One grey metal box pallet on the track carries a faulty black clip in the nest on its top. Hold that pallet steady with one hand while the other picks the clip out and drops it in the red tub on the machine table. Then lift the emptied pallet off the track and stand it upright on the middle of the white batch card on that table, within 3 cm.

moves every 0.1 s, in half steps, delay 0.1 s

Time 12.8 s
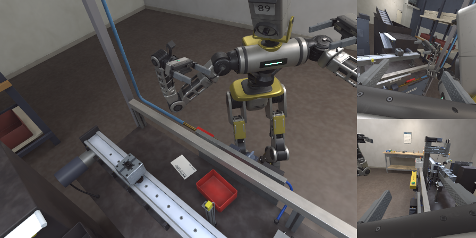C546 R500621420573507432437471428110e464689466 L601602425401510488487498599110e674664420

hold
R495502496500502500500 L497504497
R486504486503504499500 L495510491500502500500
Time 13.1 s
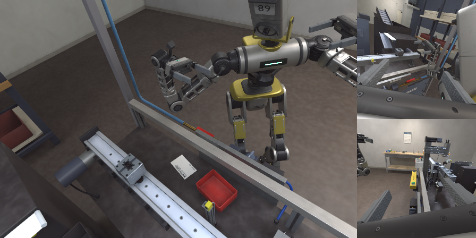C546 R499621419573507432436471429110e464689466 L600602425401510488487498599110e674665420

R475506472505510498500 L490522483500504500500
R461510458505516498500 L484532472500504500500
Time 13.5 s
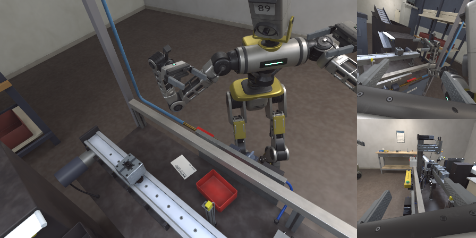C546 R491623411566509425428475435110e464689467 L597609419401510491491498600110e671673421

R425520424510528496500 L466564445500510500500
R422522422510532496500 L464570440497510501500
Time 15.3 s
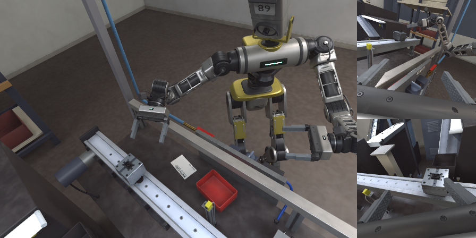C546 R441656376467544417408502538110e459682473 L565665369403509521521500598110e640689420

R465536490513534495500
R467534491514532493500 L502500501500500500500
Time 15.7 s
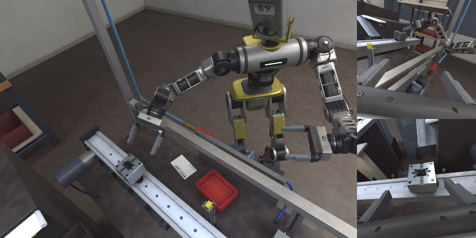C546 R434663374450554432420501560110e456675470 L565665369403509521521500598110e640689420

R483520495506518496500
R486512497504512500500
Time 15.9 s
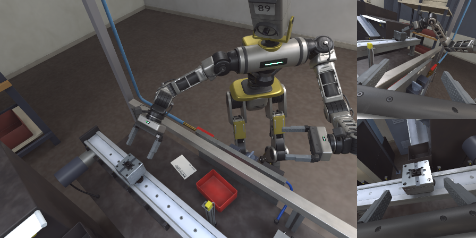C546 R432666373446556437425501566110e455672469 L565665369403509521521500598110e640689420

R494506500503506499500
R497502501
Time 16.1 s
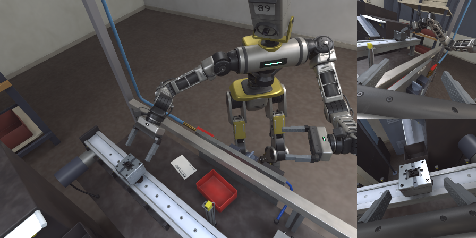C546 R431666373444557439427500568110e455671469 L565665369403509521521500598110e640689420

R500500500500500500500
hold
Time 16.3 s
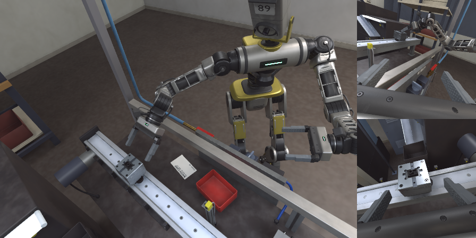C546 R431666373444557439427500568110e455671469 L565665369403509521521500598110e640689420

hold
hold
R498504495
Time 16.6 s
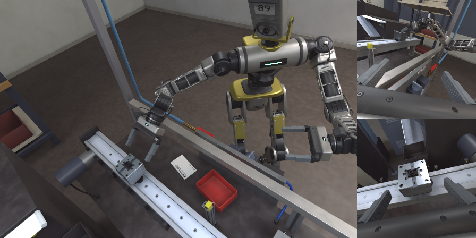C546 R431666373444557439427500568110e455671469 L565665369403509521521500598110e640689420

R492510488
R487516479
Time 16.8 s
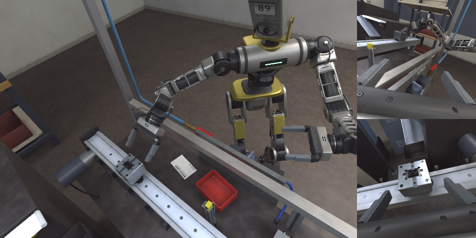C546 R430667372444557439427500568110e455670468 L565665369403509521521500598110e640689420

R483520473
R478524469e496480490
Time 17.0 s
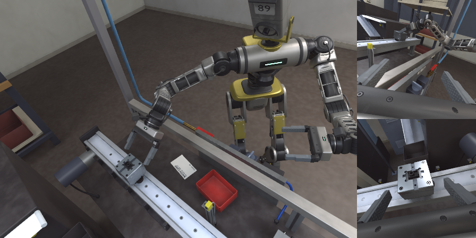C546 R428670368444557440427500568110e455669467 L565665369403509521521500598110e640689420

R474526468
R477524471
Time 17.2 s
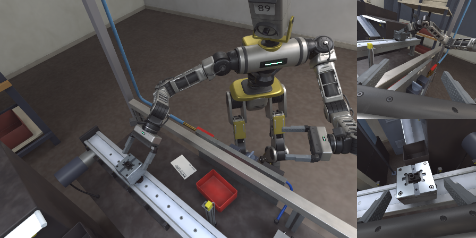C546 R425673365444557440427500568110e454667466 L565665369403509521521500598110e640689420

R483518478
R488512487
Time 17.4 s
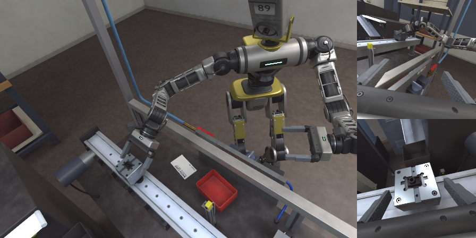C546 R424675363444557440427500568110e454667464 L565665369403509521521500598110e640689420

R493508491
hold
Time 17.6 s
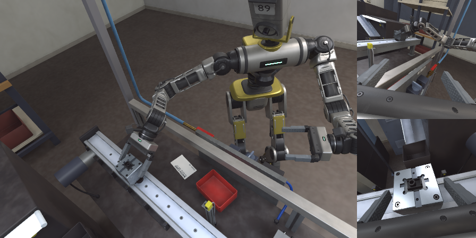C546 R423676362444557440427500568110e455667463 L565665369403509521521500598110e640689420

hold
R500500500
R500500500500500500460
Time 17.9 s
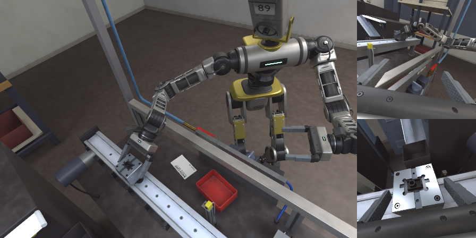C546 R423676362444557439427500568110e455668463 L565665369403509521521500598110e640689420

R500500500500500500460
R500500500500500500460
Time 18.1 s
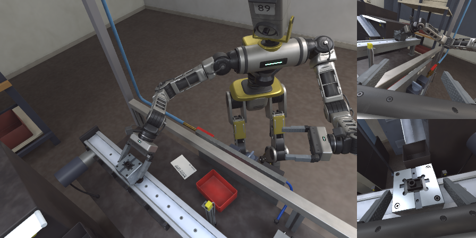C546 R423676362444557439427500568079e455668463 L565665369403509521521500598110e640689420

R500500500500500500460
R500500500500500500490
R500500500500500500490
R500498500500500500490
R500492500
R500480500
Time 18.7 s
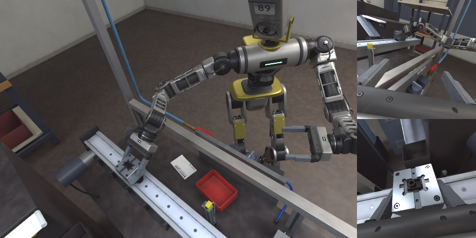C546 R423676362444557440427500568080e455667463 L565665369403509521521500598110e640689420

R501466503
R504450506
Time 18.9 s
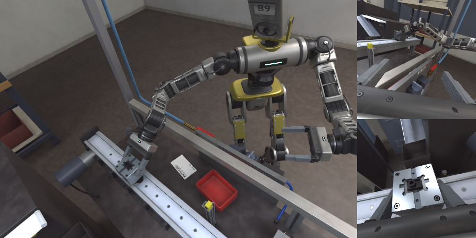C546 R423674362445558440427500568080e455666463 L565665368403509521521500598110e640689420

R506446507
R508452507
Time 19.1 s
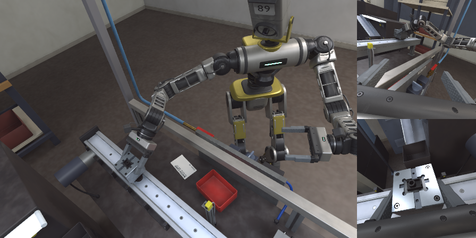C546 R423670362445558440427500568080e454665462 L565665369403509521521500598110e640689420

R508464506
R505474504
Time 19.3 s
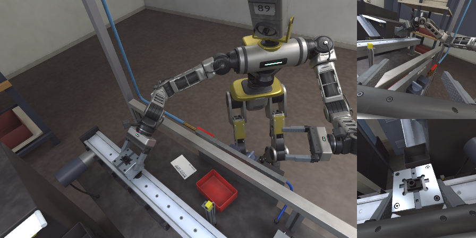C546 R424666363445558440427500568080e454663462 L565665369403509521521500598110e640689420

hold
hold
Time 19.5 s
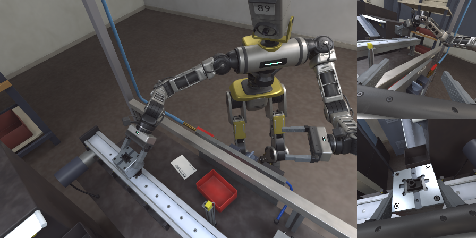C546 R424665363445558440427500568080e454663462 L565665369403509521521500598110e640689420

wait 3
R504492502
R506490502
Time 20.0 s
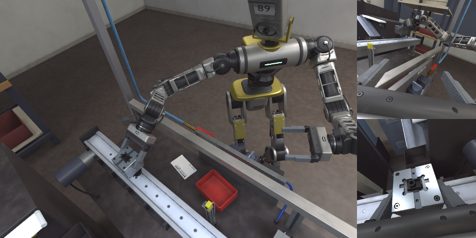C546 R424665363445558440427500568080e454663462 L565665369403509521521500598110e640689420

hold
hold
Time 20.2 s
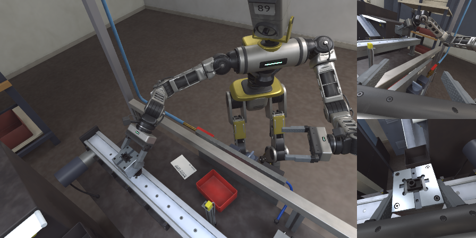C546 R424665363445558440427500568080e454663462 L565665369403509521521500598110e640689420

R501492503
hold
R504492502
R512492503
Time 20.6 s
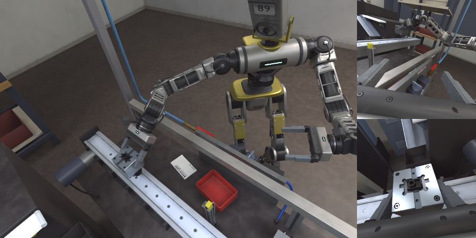C546 R424665363445558440427500568080e454663462 L565665369403509521521500598110e640689420

R526492504497498503500
R545492506497496503500
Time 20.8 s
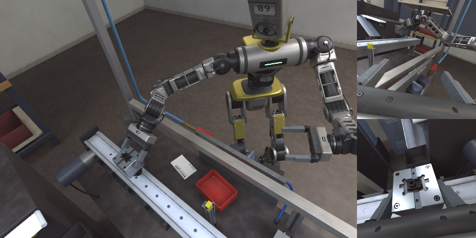C546 R426665363445557439426500567080e454663463 L565665369403509521521500598110e640689420

R562492506499496502500
R581492507500494500500
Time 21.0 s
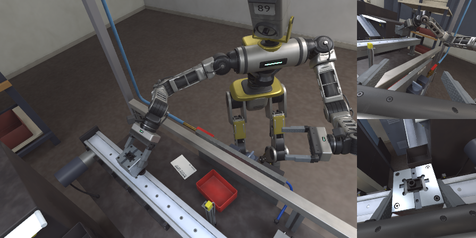C546 R431665364445557438425500567080e454663463 L565665369403509521521500598110e640689420

R596494509497494501500
R607494509497494501500
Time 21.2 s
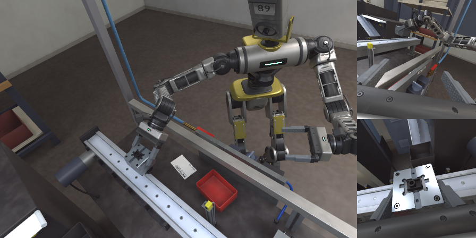C546 R443664365447557437424500565080e454664462 L565665369403509521521500598110e640689420

R611494509499492502500
R611494509499490502500
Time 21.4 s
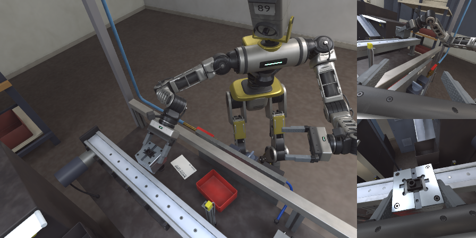C546 R452664366448557436423500563080e455666459 L565665369403509521521500598110e640689420

R613494509498490499500e518520456
R615492510498490499500e514504456
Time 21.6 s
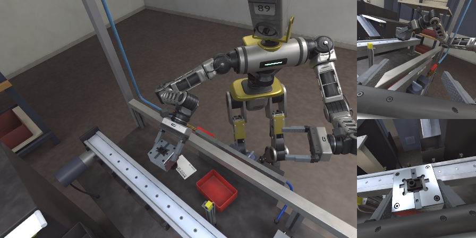C546 R464664367450557435420499560080e457668455 L565665369403509521521500598110e640689420

R615492508497488501500e512490455
R614492508497484501500e515484452
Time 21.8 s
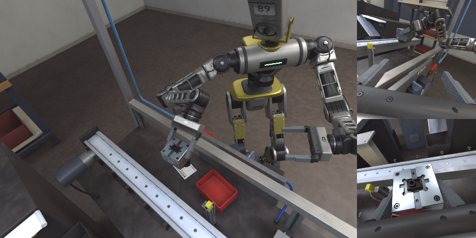C546 R476664368453557433418500557080e459667450 L565665369403509521521500598110e640689420

R615494508498480499500e519484449
R615494508498480499500e523482444
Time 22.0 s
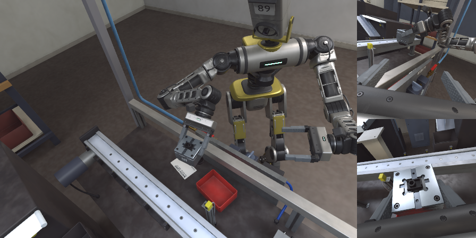C546 R488664369457556429415500552080e461665444 L565665369403509521521500598110e640689420

R617492509497478501500e529480440
R615492508497478501500e531474439
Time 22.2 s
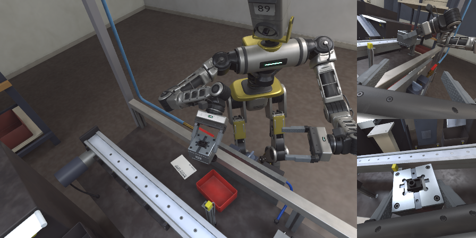C546 R501664370463556426411500545080e464663438 L565665369403509521521500598110e640689420

R615492510499478502500e537468435
R612492511499480502500e544464434
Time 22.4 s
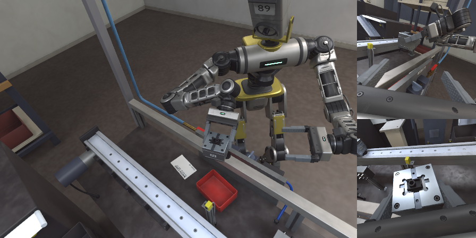C546 R516664371470556423407500536080e468660431 L565665369403509521521500598110e640689420

R605490508497480501500e543456442
R589492509498482499500e540454454
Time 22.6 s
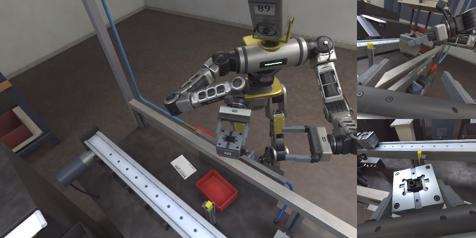C546 R528663372476556421404500529080e473656424 L565665369403509521521500598110e640689420

R571494507498486499500e531460465
R550494505497492501500e526470474
